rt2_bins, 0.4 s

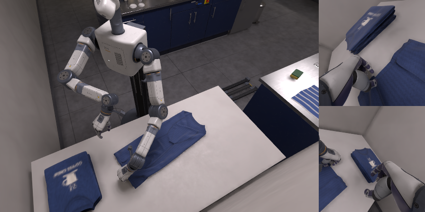R 526 162 257, 8 -1 -100, 99 -12 9, 29, tips 15 16 124, 15 77 126, 7 43 74, -10 41 66, -21 39 60. L 632 342 27, -4 4 -100, -77 64 6, 10, tips 15 -29 124, 15 -64 125, 7 -43 74, -10 -40 64, -22 -39 58. Base. Camera 790 669 1183, -52 -27 -81, -47 88 0

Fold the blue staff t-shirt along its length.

0 128 128 128 128 128 128 178 128 128 128 128 128 128 128 128 128 128 128 128 128 128 128 126 129 148 128 128 128 217 128 130 128 129 126 128 128 128 128 128 128 129 128 128 129 128 128 128
